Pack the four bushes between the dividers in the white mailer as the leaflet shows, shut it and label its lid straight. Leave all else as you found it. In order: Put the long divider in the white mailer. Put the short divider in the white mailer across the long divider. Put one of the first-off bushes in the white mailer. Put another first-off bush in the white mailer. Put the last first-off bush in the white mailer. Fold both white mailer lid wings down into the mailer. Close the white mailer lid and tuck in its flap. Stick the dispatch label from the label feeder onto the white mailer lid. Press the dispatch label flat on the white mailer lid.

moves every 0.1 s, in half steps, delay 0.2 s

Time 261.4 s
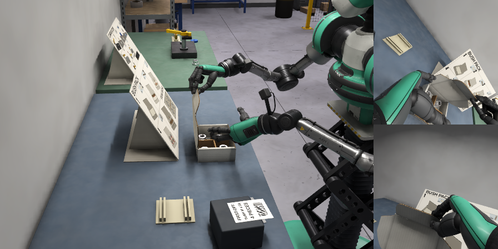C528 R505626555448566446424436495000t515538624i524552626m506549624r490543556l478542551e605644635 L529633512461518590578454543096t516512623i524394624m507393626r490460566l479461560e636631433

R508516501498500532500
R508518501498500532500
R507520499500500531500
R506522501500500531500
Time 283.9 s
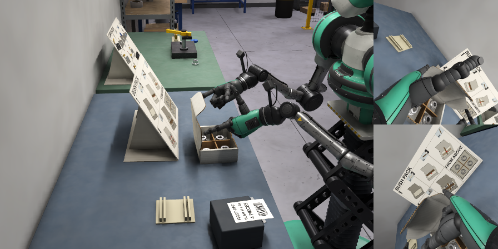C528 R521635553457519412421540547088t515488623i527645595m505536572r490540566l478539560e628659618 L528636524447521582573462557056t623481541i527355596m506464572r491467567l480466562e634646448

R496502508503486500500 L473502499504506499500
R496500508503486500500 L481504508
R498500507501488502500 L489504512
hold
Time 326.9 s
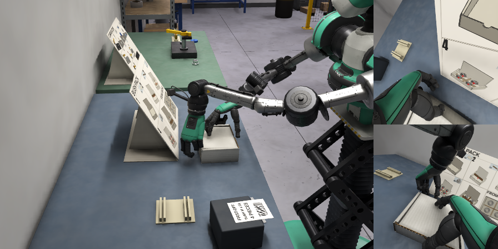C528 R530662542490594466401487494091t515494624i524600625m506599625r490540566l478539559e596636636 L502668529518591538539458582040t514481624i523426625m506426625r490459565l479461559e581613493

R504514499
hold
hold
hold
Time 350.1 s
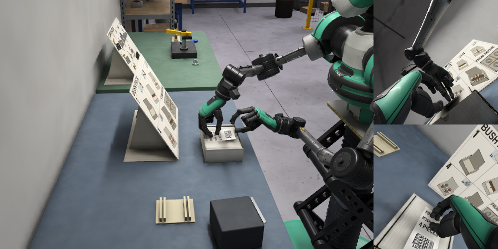C528 R521660541518598501402518493008t515535625i524558626m507559625r490540567l479539559e578624615 L542654543410541486542591496024t515473624i523434625m506434625r490460566l478461560e615647465

Ri501504501 L499500498
R500502500t500497500i501507502m499504501 L503500497t500503500i500496500m500496500
R503494500501500504500t500494499i501511501m499508500 L522496492502502499500t500509500i500491500m500491500
R507486502499500511500t500494500i501512501m499509500 L544490485503504497500t500514500i500486500m500486500
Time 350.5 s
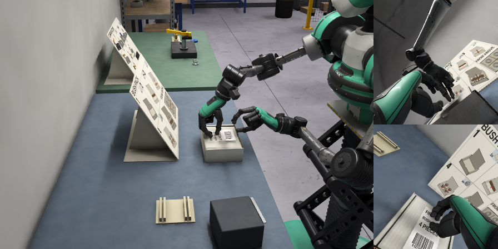C528 R521660541518598501402518493008t515535625i524559625m507558625r490540567l479539559e578624615 L543654543410541486541591496024t515473624i523434625m506434625r490460566l478461560e615647465

R517486502498500517500i500509500m500504500 L557486456503506495500t500515500i500486500m500486500
R528492503499500521500i499498500m501500500 L561484425503508495500t500510500e540466409
R542500502499500521500i498495500 L549482401505508496500
R548504502498500520500i499494500 L533482388505508496500
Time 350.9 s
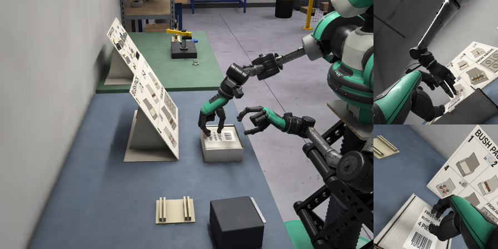C528 R523658541510600500401510493025t515529624i525571626m506566625r490540567l479539559e580626619 L551652537410543490544590496054t515488624i524418625m506418626r490460566l478461560e621644453

R540510501499500514500 L518486382506510495500
R527512501499500508500 L508488380506510495500e561390397
R513518500e505502506 L500486382505508496500
R504520499501500502500 L494486387505508496500
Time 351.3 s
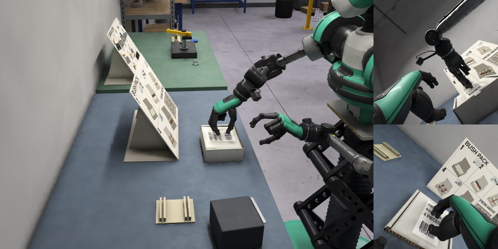C528 R531659542497600499400497493021t515529625i524565626m507565625r490540567l479539559e583629624 L558649515412547498547588496060t515491624i524416625m506416625r490460566l478461560e633626430

R500512500501500504500 L493488403505506496500
R501512502499500508500t500502500 L496494421503506497500
R501510502499500511500 L494496445503504497500
R500512503500500510500t501501500 L494500467
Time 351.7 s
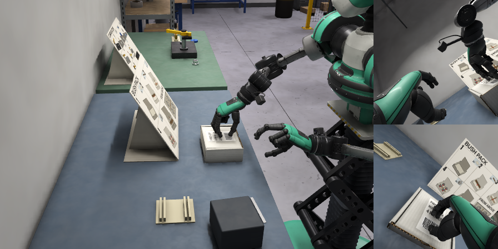C528 R532661541494600499400494493021t514529624i524564626m507565625r490540567l479539559e584629625 L557647493413549505549587497060t515491624i524416625m506416625r490460566l478461560e645605420

R498512501501500507500 L495500484
hold
Rt501501500
hold
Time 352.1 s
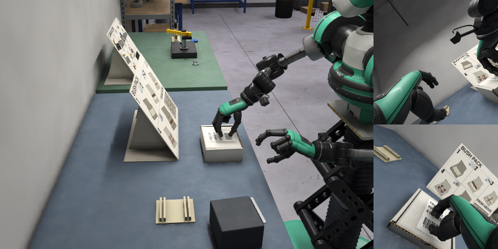C528 R533661541488599498401488493021t514529624i524564626m507565625r490540567l479539559e585630626 L557646487413550507550587497060t515491624i524416625m506416625r490460566l478461560e647601419

Rt502501500
hold
L496502501
hold
L494502499
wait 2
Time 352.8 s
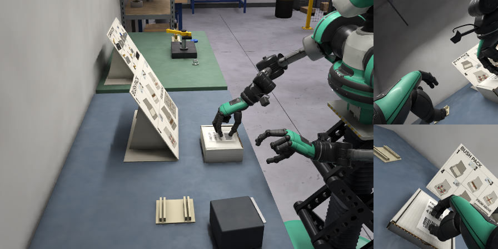C528 R533661541488599498401488493021t514529624i524564626m507565625r490540567l479539559e585630626 L557646487413550506550587497060t515491624i524416625m506416625r490460566l478461560e647602419

hold
R496504501502500499500t502494500i500506499m500506500
R493498498502500496500t503487500i500511499m500511500
R487488487501500494500t502480500i500515500m500514500
R485482479501500494500t501481500
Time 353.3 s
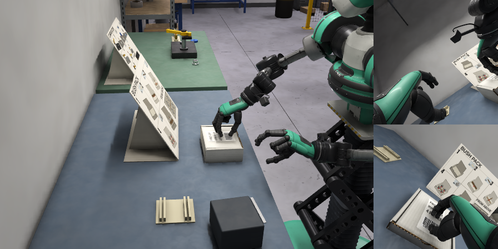C528 R532661542488599499401488493022t515529624i524565625m507566625r490540567l479539559e585630626 L556647487413550506550587497060t515491624i524416625m506416625r490460566l478461560e647602419

R484488474501500494500t499493500
R483500475501500494500t498501500
R486512483501500494500t498504500
R495518494t499503500
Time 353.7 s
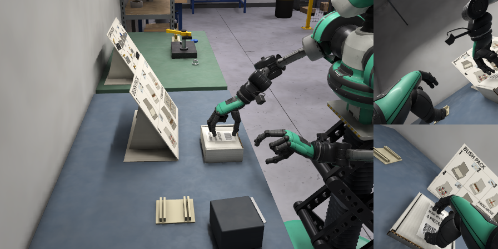C528 R529659537493600500400493493056t517509624i524580625m507580625r490540567l479539559e582628619 L556647487413550506550587497060t515491624i524416625m506416625r490460566l478461560e647602419

R500516500
R501508502500500503500
R500506500499500506500
hold
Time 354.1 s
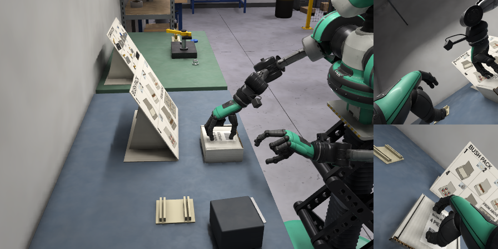C528 R528661536495600499400495493053t515513624i524580625m507580625r490540567l479539559e582629618 L556647487414550506550587497060t515491624i524416625m506416625r490460566l478461560e647602419

R500498503
R499488508
R495484522500500500500 L500500500
R495486538
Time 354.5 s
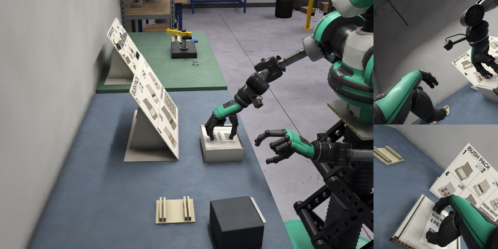C528 R528661536493600499400493493052t515513624i524580625m507580625r490540567l479539559e582629619 L556647487413550506550587497060t515491624i524416625m506416625r490460566l478461560e647602419

R495496548500500497500e507490541
R495504548
R495514532500500497500
R497520515
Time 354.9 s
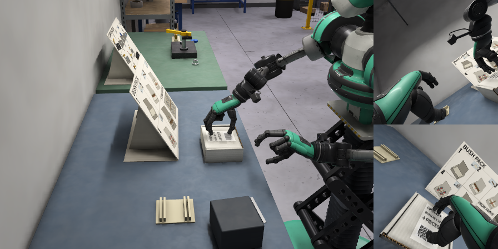C528 R527659542494600499400494493052t515513624i524580625m507580625r490540567l479539559e583628624 L556647487414550507550587497060t515491624i524416625m506416625r490460566l478461560e647602419

R499516506
R501508502500500503500
R503508500501500504500
R504508502501500504500
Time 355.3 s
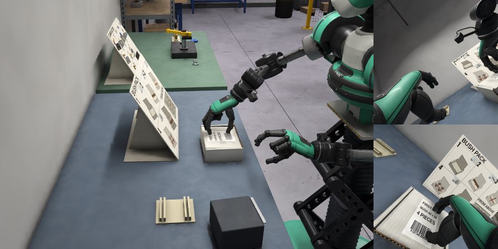C528 R527661547495600499400495493052t515513624i524580625m507580625r490540567l479539559e585628628 L556647487413550506550587497060t515491624i524416625m506416625r490460566l478461560e647602419

hold
R503510500500500503500
Rt499499501
hold
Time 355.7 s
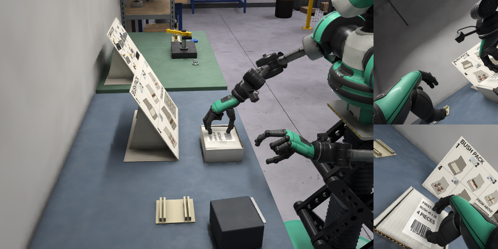C528 R527661547493600499401493493051t516514624i524580625m507580625r490540567l479539559e585628629 L556647487413550506550587497060t515491624i524416625m506416625r490460566l478461560e647602419

R500508500t499495501i500503500m500503500 Lt500502500i500498500m500498500
R501502502t499488500i500508500m500509500 L497500497t500507500i500492500m500492500
R503488503t499480499i500513500m500514500 L498498494t500512500i500488500m500487500
R503464507500500503500t500473498i500516500m500517500 L497496490t500514500i500487501m500484500
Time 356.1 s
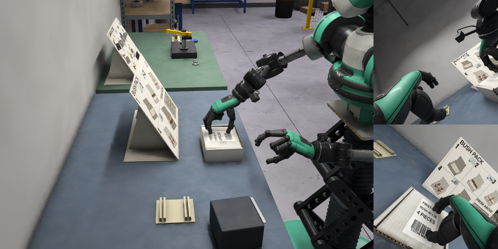C528 R527661547492600499401492493051t515515625i524581625m507580625r490540567l479539559e585628629 L556647487413550506550587497060t515491624i524416625m506416625r490460566l478461560e647602419

R506436511501500504500t501480497i500516499m500517500 L496494485t500515499i500488500m500485500
R508424517501500504500t501491499i500511499m500512500 L493492482
R508418522501500504500i500506499e490468516 L492490483i500495499
R510422531500500503500t500501501 L491490482
